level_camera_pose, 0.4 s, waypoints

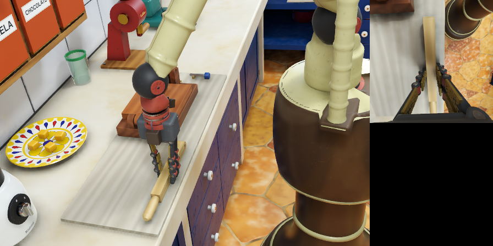R -135 767 871, 0 100 0, 96 0 -29, 25. Camera 800, -7 58 81, 99 11 0
R466692468500600500596500471025

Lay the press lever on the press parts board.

R466692468500600500596500471038
